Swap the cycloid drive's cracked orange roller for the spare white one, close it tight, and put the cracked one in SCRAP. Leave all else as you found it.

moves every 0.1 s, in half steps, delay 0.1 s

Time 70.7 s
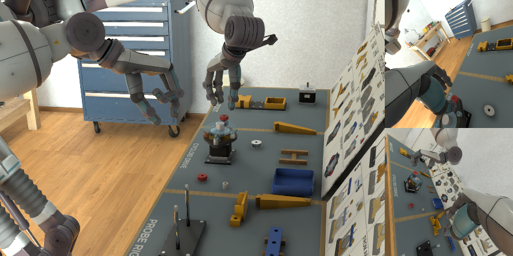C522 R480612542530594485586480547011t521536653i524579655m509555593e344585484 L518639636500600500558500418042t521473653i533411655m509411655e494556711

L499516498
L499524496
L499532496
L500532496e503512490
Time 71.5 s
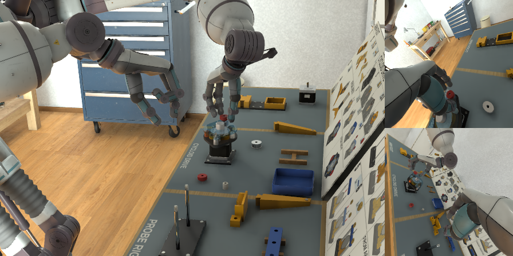C522 R480612542530594485586480547011t521536653i524579655m509555593e344585484 L518648635500600500558500418042t521473653i533411655m509411655e495561709

L501506502
Lt501500500
hold
hold
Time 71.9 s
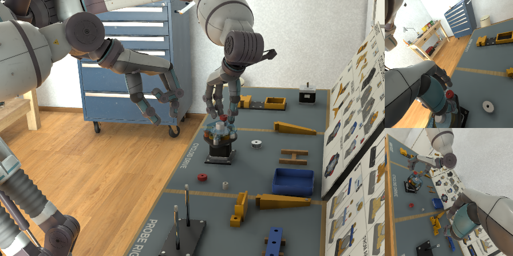C522 R480612542530594485586480547011t521536653i524579655m509555593e344585484 L518649635500600500558500418042t521473653i533411655m509411655e495561709

L502500499500498500500t501497500i500504500m500503500
L502498499t501493500i500508500m500506500
L502498499502498499500t500490500i500510500m500509500
L500500500502498499500t500489500i500511500m500510500
L500500500500496500500t500490500i500507500m500510500
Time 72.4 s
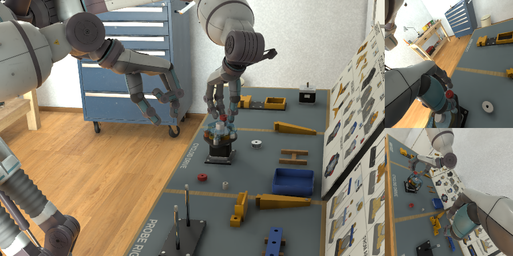C522 R480612542530594485586480547011t521536653i524579655m509555593e344585484 L518649635500600500559500419029t521467653i533418655m509417655e495561709

Lt500501500i500506500m500505500
Lt500496499i500505499m500502499
L500500500500498500500t502485495i499509497m500507496
Lt503473491i498513495m500511494
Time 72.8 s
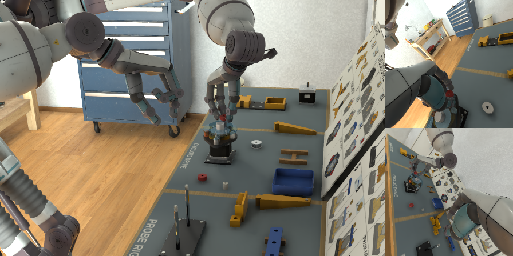C522 R480612542530594485586480547011t521536653i524579655m509555593e344585484 L518649635500600500560500420018t521463654i534425656m509423655e495562709

L500500500501498502500t504471489i498514494m499512494
L500500500501496502500t504471489i497515494m499513494
L500498500500490500500t504471490
L500498500499454498500t504472490i497515495e499502515
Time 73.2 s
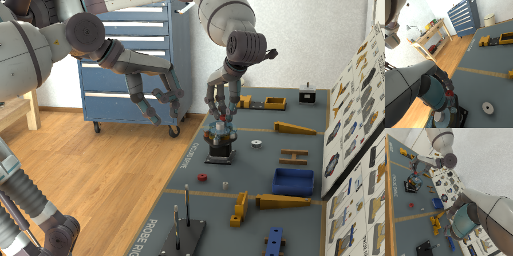C522 R480612542530594485586480547011t521536653i524579655m509555593e344585484 L518649635500600500561500421015t521461653i534426655m509424654e495562709

L500498500500412500500
L500498500498394501500e499514554
L499498503498390501500
L498498501498390501500e491504587
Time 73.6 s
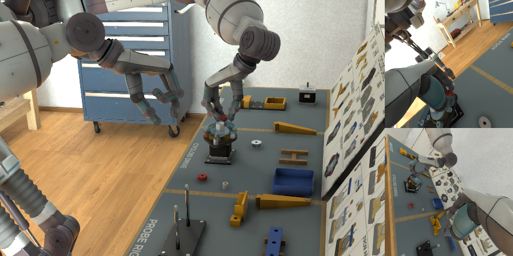C522 R480612542530594485586480547011t521536653i524579655m509555593e343585484 L518649635501600501593500464014t521460653i535426655m509424654e495564715

L498498501498390501500
L498498501496390501500e478492605
L500498500496390501500
L497498499496390500500e464472606
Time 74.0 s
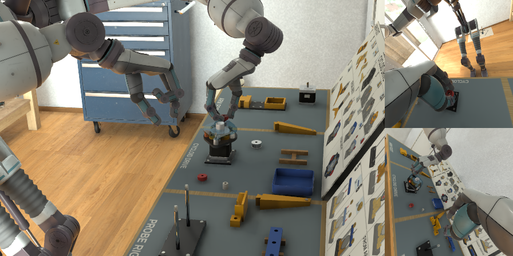C522 R480612542530594485586480547011t521536653i524579655m509555593e343585484 L518649636500600502590499545014t521460653i535426655m509425654e492564735

Re500504500 L497498499496392500500e459454593
L497498499496400500500
L499498498497410499500e463420538
Re502496499 L499498498497428499500
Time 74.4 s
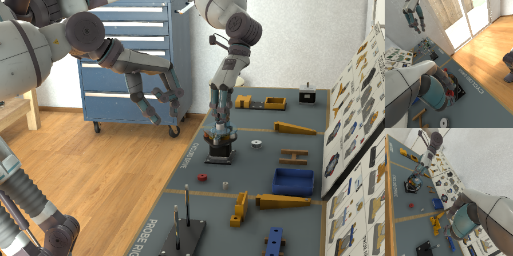C522 R480612542530594485586480547011t521536653i524579655m509555593e343585484 L518649636499600502531499595014t521461653i535426655m509425654e485555752

L499498496497452497500
L499498496497470499500
L499498498499478498500
L499498498499478498500
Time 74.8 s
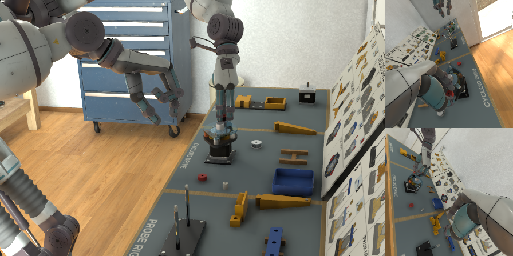C522 R480612542530594485586480547011t521536653i524579655m509555593e343585484 L518649636499600500491500600014t521461653i534427655m509425654e480539752

L499498496500478500500
L499498498500478500500
L499500498501478497500e486444458
L499500498502478499500e490464474
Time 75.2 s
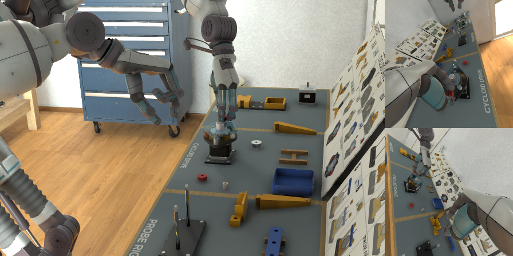C522 R480612542530594485586480547011t521536653i524579655m509555593e343585484 L518649636499600500474500597014t521461653i534427655m509425654e477528745

L499498498500478500500e493482488
L497500499500478500500e495488493
L497500499502476499500e497494499
L497500499502476499500t506471489i496515494m499512495
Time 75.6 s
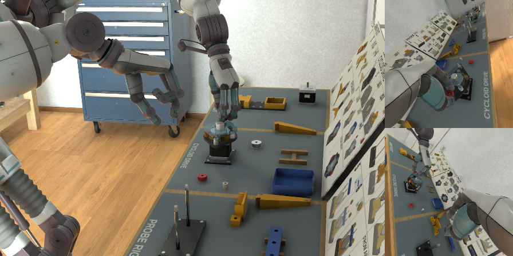C522 R480612542530594485586480547011t521536653i524579655m509555593e344585484 L518649636499600500458500591014t521461653i534427655m509425654e476523742

L497500499500476500500
L499500498499476498500e511544539
L499498498501476497500e513556540
L499498498502476499500e512552532
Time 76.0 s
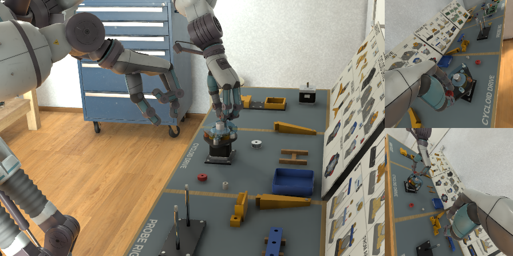C522 R480612542530594485586480547011t521536653i524579655m509555593e343584484 L518649635499600500442500581015t521460653i533426655m508425654e477527746

L499498498500476500500e510546526
L499498498499472498500e511550524
L499500498501450497500
L500498500502428499500
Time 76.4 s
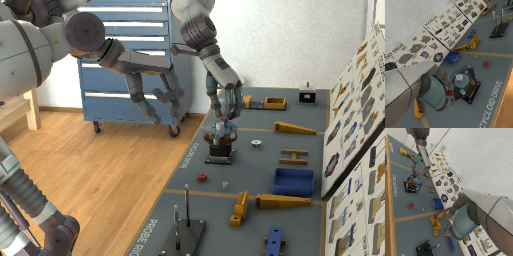C522 R480612542530594485586480547011t521536653i524579655m509555593e343584484 L518649635499600500427500568015t522460653i533426655m508425654e479538753

L501498497502412499500
L501498497502400499500t503472490i498518494e531504415
L501498497502394499500e531494392
L501498497504390499500
